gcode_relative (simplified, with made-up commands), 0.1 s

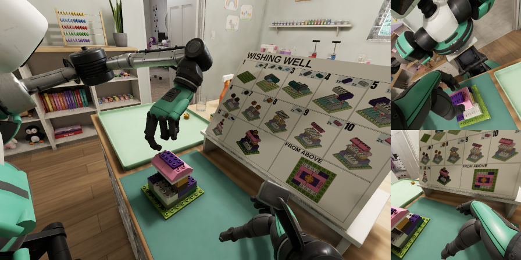R 463 -292 64, 0 70 -72, 100 0 0, 96, tips 15 -12 123, 21 106 124, 4 106 125, -13 107 122, -28 104 102. L 440 -60 152, 0 0 -100, 100 8 0, 41, tips 15 -18 125, 24 -74 126, 6 -75 126, -10 -40 65, -21 -39 58. Camera 222 -382 393, 63 62 -48, 72 -70 4

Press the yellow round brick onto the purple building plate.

T2 G91 G1 X3.8 Y12.1 Z-0.6 A0.0 B0.0 C3.3 S44.8
